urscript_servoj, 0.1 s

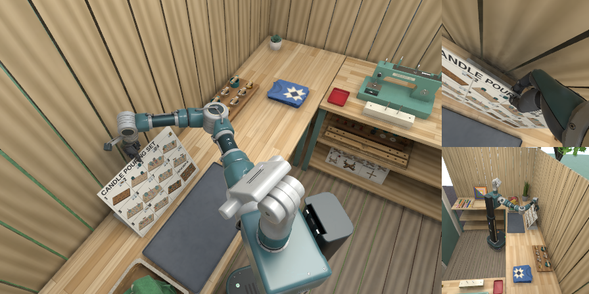R joints -47 88 56 90 77 -89 48, 415 -551 256, -24 29 -93, 59 -71 -38, 0, tips 16 40 124, 24 52 125, 9 52 125, -10 40 63, -21 40 57. Torso joints 696. Base. Camera 197 201 1187, -11 -60 -79, -96 27 -6
servoj([-0.8243, 1.5336, 0.9779, 1.5644, 1.3505, -1.5460, 0.8290])
rq_move(255)
set_thumb([0.016, 0.040, 0.124])
set_index([0.024, 0.052, 0.125])
set_middle([0.009, 0.052, 0.125])
set_ring([-0.010, 0.040, 0.063])
set_little([-0.021, 0.040, 0.057])
set_torso([0.696])
set_base([0.000, 0.000, 0.0000])

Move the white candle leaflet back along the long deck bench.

servoj([-0.7933, 1.4909, 1.0080, 1.6316, 1.3389, -1.6174, 0.8395])
set_thumb([0.019, 0.071, 0.108])
set_index([0.019, 0.035, 0.118])
set_middle([0.005, 0.037, 0.116])
set_ring([-0.010, 0.040, 0.060])
set_little([-0.021, 0.040, 0.055])
set_base([0.000, 0.000, -0.0003])
